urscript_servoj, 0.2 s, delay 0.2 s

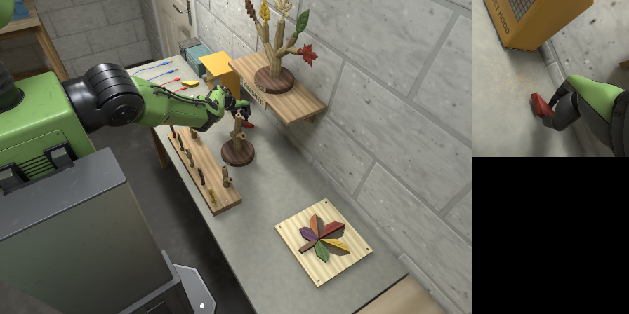R joints 13 44 39 -52 51, 330 -692 40, -34 -14 -93, 36 -93 1, 10, tips 15 30 124, 16 64 125, 6 45 63, -10 43 56. Torso joints 896. Base. Camera -485 -105 986, 53 -36 -77, -55 -83 0
servoj([0.2295, 0.7670, 0.6843, -0.9076, 0.8963])
rq_move(230)
set_thumb([0.015, 0.030, 0.124])
set_index([0.016, 0.064, 0.125])
set_middle([0.006, 0.045, 0.063])
set_ring([-0.010, 0.043, 0.056])
set_torso([0.896])
set_base([0.000, 0.000, 0.0000])

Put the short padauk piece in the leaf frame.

servoj([0.0771, 0.8027, 1.0104, -1.1062, 0.9490])
rq_move(255)
set_thumb([0.016, 0.040, 0.122])
set_index([0.017, 0.054, 0.122])
set_ring([-0.010, 0.043, 0.055])
set_base([0.000, 0.000, 0.0001])
